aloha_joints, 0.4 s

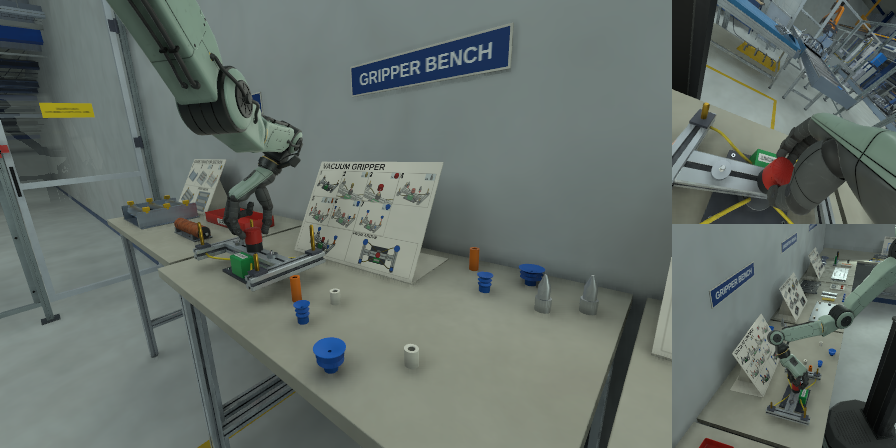R joints -7 38 48 31 -106 -121, 596 158 968, 0 0 -100, -66 75 0, 40, tips 19 26 149, 31 85 150, 8 85 150, -13 48 80. Torso joints 841. Base. Camera -126 -319 1193, 92 31 -26, 30 -95 -7
[-0.129, 0.663, 0.840, 0.542, -1.857, -2.104, 0.35, 0.019, 0.026, 0.149, 0.031, 0.085, 0.150, 0.008, 0.085, 0.150, -0.013, 0.048, 0.080, 0.841, 0.000, 0.000, 0.000]

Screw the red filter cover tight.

[-0.094, 0.555, 1.032, 0.617, -1.783, -1.827, 0.20, 0.021, 0.046, 0.144, 0.030, 0.077, 0.148, 0.008, 0.075, 0.147, -0.013, 0.048, 0.076, 0.841, 0.000, 0.000, 0.000]
